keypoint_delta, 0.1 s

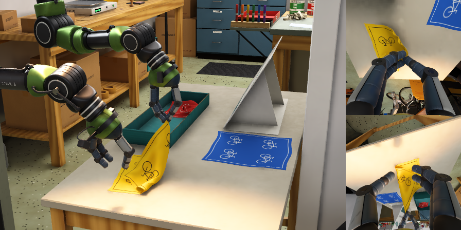R -149 505 1083, 16 95 28, -88 1 48, 36, tips 0 -27 145, 12 26 147, -12 26 147. L -26 466 1303, 3 99 -12, 96 -6 -28, 0, tips 0 7 146, 12 -3 148, -12 -4 148. Base. Camera 621, 0 34 94, 100 1 0

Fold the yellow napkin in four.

R504508531479506487485506473t500502500i500498500m500497499 L525525492498502510498501510t500492497i500507497m500507497 B500500500
